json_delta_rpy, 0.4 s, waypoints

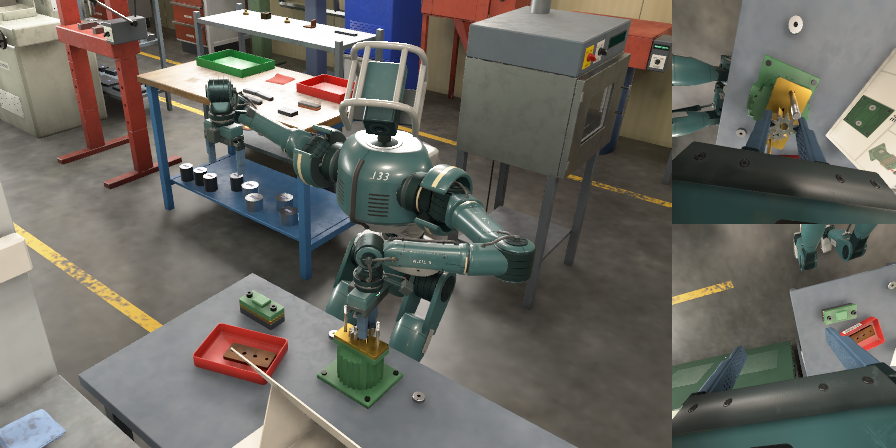R 308 -330 1165, 0 0 -100, 0 100 0, 110. L 407 250 961, 0 0 -100, 99 16 0, 33. Base. Camera 1288 913 1867, -66 -57 -50, -65 76 0

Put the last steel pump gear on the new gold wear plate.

{"right": {"position": {"x": 0.5, "y": 0.0, "z": -0.2}}, "left": {"position": {"x": 0.2, "y": -0.1, "z": -26.3}, "rotation": {"roll": 0.0, "pitch": 0.1, "yaw": 0.0}, "grip": 0.00}}
